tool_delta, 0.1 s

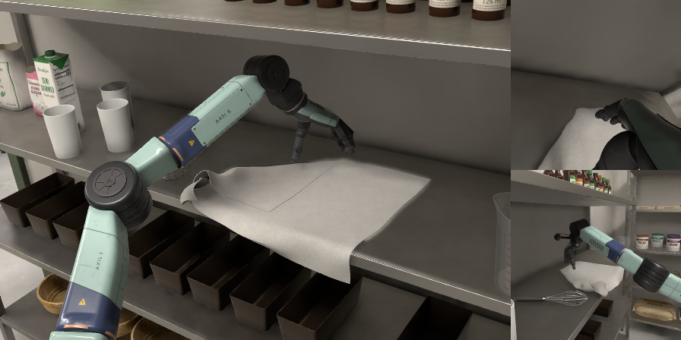R 102 586 1195, 2 100 0, 97 -2 26, 96, tips 15 -13 123, 21 101 126, 4 106 125, -13 107 122, -27 101 104. Camera 640, -4 46 89, 100 8 0

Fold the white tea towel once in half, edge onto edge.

R500500519t500500500i500504498m500500500r500500500l499503498
